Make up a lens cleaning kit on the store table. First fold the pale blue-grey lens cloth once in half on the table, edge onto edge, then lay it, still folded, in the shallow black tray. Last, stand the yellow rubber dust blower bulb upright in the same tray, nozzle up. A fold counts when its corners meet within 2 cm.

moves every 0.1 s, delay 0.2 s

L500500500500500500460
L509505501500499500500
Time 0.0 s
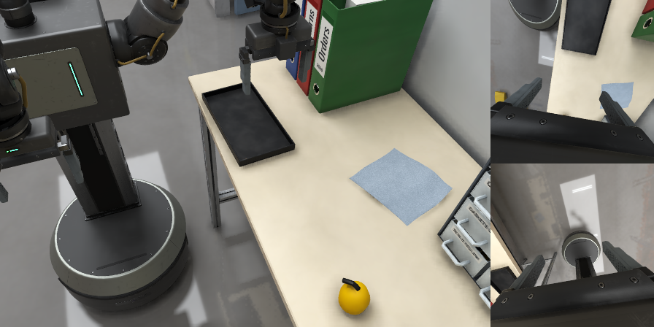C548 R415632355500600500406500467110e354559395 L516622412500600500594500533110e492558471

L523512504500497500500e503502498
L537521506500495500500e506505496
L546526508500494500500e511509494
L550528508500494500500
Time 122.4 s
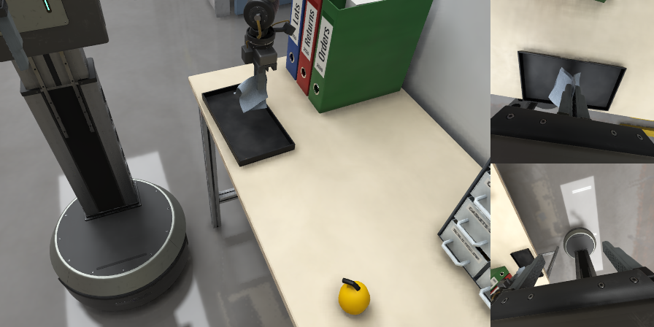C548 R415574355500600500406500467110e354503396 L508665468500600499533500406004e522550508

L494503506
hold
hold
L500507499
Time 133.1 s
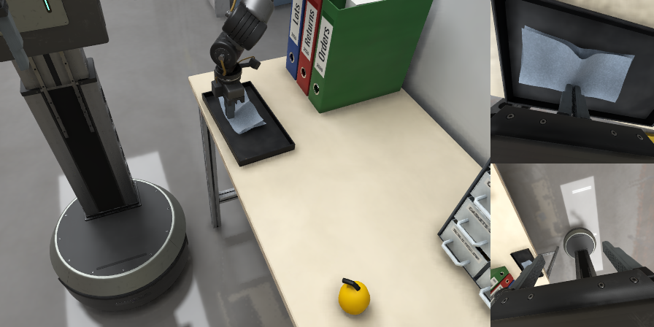C548 R415574355500600500406500467110e354503396 L490689466499600499537500407004e528587505

L499503500
L499503500
hold
L500503500500500500500
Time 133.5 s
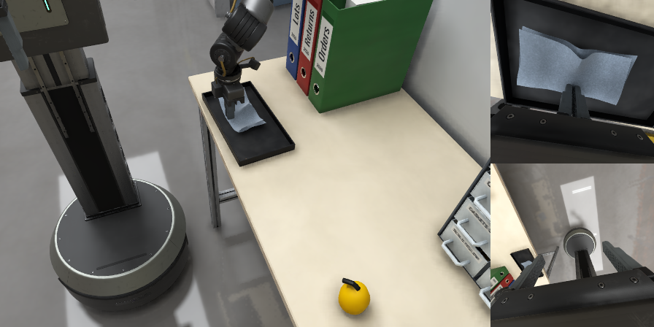C548 R415574355500600500406500467110e354503396 L490690466500600499537500407004e528588505

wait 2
L500503500500500500540
L500503500500500500540
L500504500500500500540
L499504500500500501540
L499503501500500501540
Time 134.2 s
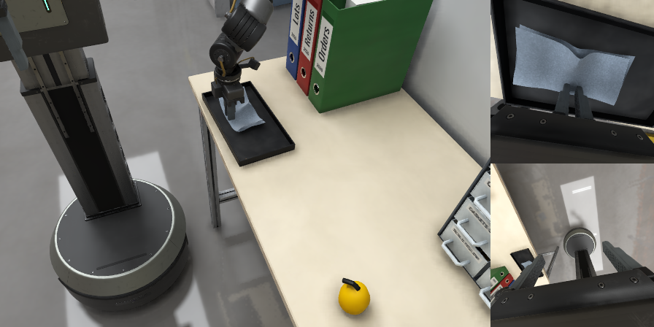C548 R415574355500600500406500467110e354503396 L491690466500600499537499407026e528588505

L499503501500500501540
L500503501500500500540
L500504500500500500539
hold
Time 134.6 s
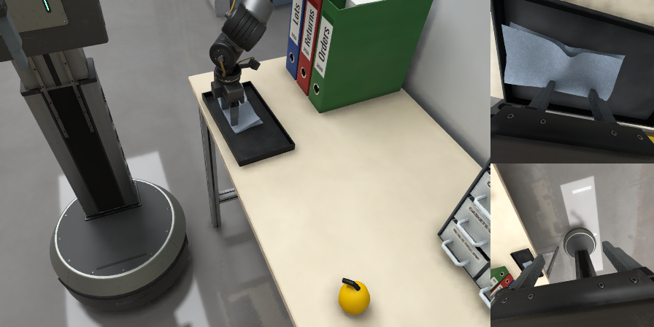C548 R415574355500600500406500467110e354503396 L490690466500600499537500407071e528588505

hold
L500503500
hold
hold
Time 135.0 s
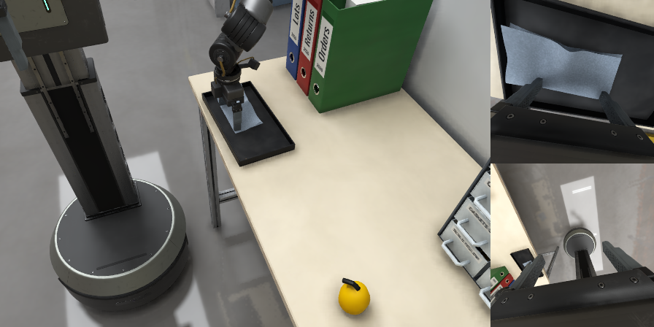C548 R415574355500600500406500467110e354503396 L490690466500600500537500407109e528588505

L500504500
hold
hold
L500503500
hold
hold
L500504500
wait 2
L501491500
L504479502
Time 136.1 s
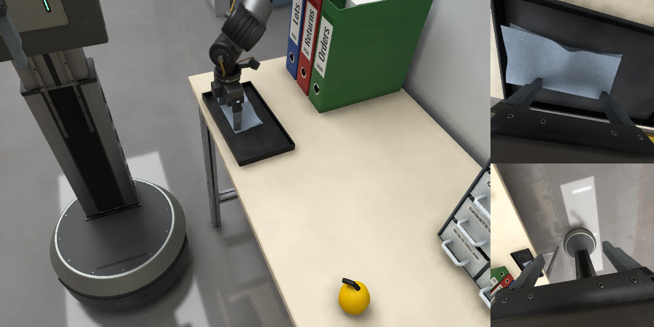C548 R415574355500600500406500467110e354503396 L490690466500600500537500407109e528588505

L512469507
L520467513
L525469516
L525473516
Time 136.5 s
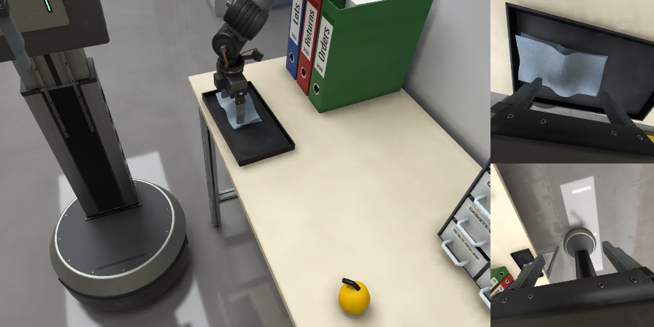C548 R415574355500600500406500467110e354503396 L494681468500600500537500407110e528573505

L522479514
L518484511
L511490506
hold
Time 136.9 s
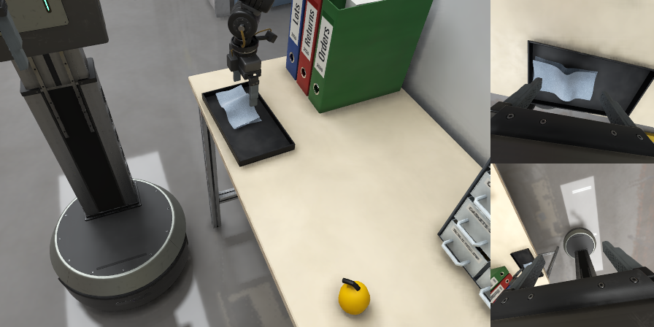C548 R415574355500600500406500467110e354503396 L503672474500600500537500407110e524553506

L500499501
hold
hold
L495509509501500500475
L490518517
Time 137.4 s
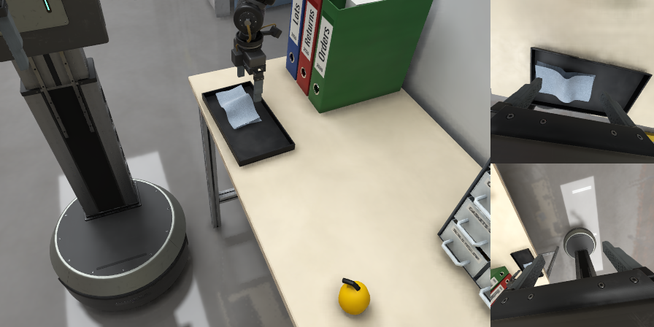C548 R415574355500600500406500467110e354503396 L504671474500600499537500407110e523551507

L489528519
L493532514
L496532507
L499526503
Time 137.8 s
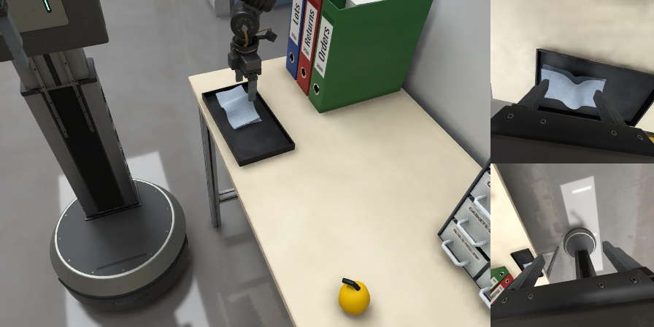C548 R415574355500600500406500467110e354503396 L501680480500600500537500407085e525558508

L500515500
L500506500
L499501500
hold
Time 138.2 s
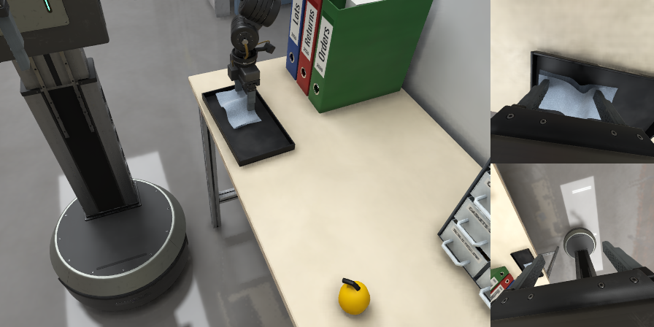C548 R415574355500600500406500467110e354503396 L501687481500600500537500407085e526565508

hold
L500500500500500500490
L500500500500500500490
L500500500500500500490
L500499500500500500490
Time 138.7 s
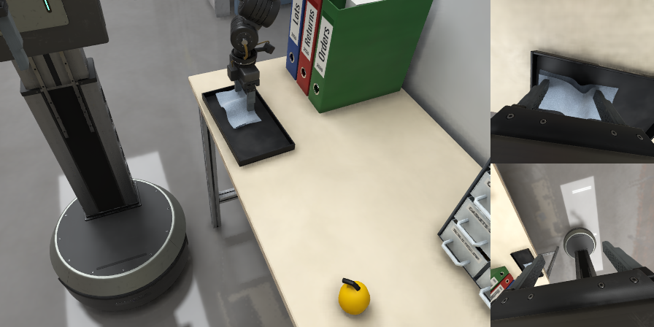C548 R415574355500600500406500467110e354503396 L501687481500600500537500407085e526565508

L500499500500500500460
L500500500500500500460
L499500500500500500490
L499500500500500500490
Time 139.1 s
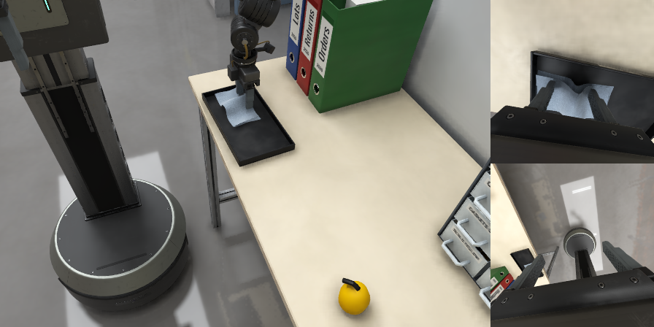C548 R415574355500600500406500467110e354503396 L501687481500600500537500407049e526565508

L499500500500500500490
L500500500500500500490
L500500500500500500490
L500500500500500500490
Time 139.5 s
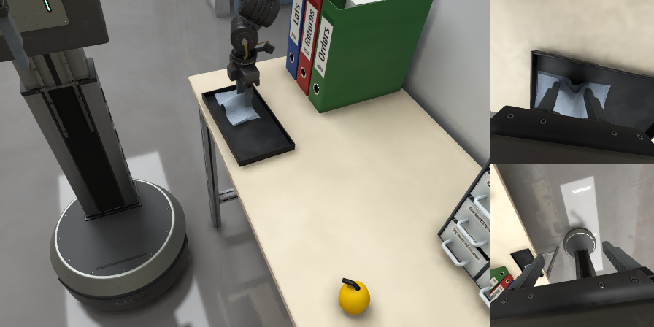C548 R415574355500600500406500467110e354503396 L501687481500600500537500407033e526565508

L500500500500500500490
L500500500500500500490
L500500500500500500490
L500499500500500500490
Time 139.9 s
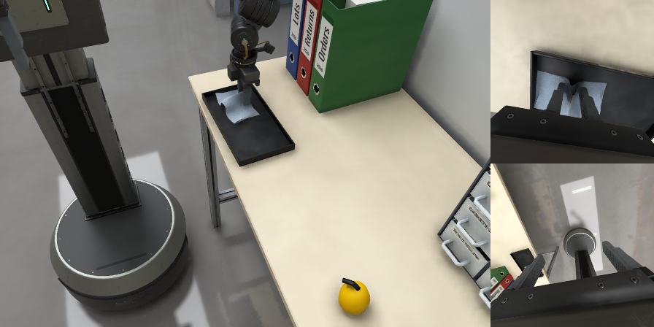C548 R415574355500600500406500467110e354503396 L501687481500600500537500407021e526565508

L499499500500500500490
L499500500500500500490
L500500500500500500492
L500500500
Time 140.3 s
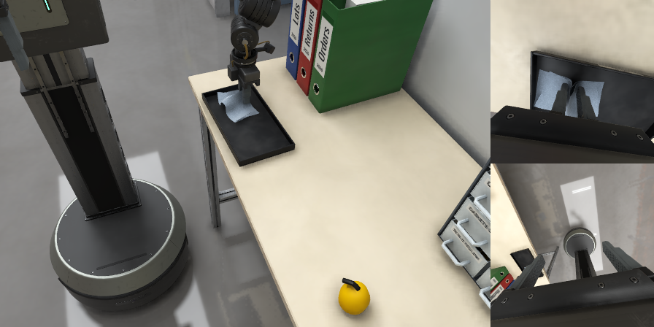C548 R415574355500600500406500467110e354503396 L501687481500600500537500407016e526565508

hold
L499500500500500500497
hold
hold
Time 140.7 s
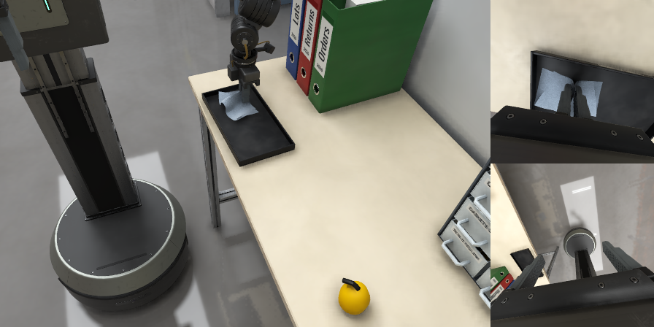C548 R415574355500600500406500467110e354503396 L501687481500600500537500407005e526565508

hold
hold
L500501500500500500509
hold
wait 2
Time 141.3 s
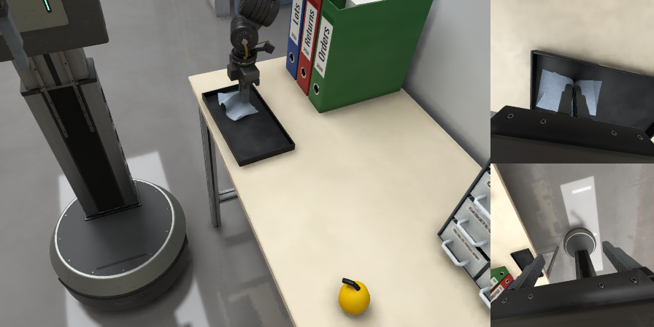C548 R415574355500600500406500467110e354503396 L501687481500600500537500407005e526565508

hold
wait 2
L504498495
L507497490501501499500
L509497486
